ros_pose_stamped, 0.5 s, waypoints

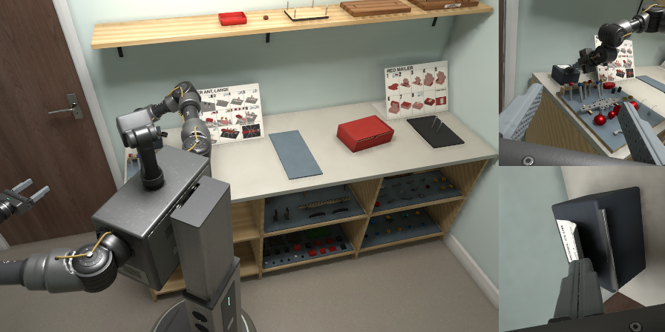R 584 -579 917, 52 -62 -59, -38 46 -81, 0. L 590 40 1089, -1 -100 -5, -100 1 1, 80. Base. Camera -531 578 2037, 32 -68 -66, -91 -42 0
right_pose: {position: {x: 0.5844, y: -0.5790, z: 0.9168}, orientation: {x: -0.303, y: 0.839, z: -0.424, w: 0.154}}
right_gripper: {position: 0.0000}
left_pose: {position: {x: 0.5899, y: 0.0398, z: 1.0885}, orientation: {x: 0.512, y: -0.515, z: 0.482, w: 0.490}}
left_gripper: {position: 0.0798}
base: {forward: 0.0000, left: 0.0000, turn_left: 0.000}

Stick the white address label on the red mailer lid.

right_pose: {position: {x: 0.5846, y: -0.5790, z: 0.9210}, orientation: {x: -0.303, y: 0.839, z: -0.424, w: 0.154}}
right_gripper: {position: 0.0002}
left_pose: {position: {x: 0.5898, y: 0.0402, z: 1.0886}, orientation: {x: 0.512, y: -0.515, z: 0.482, w: 0.490}}
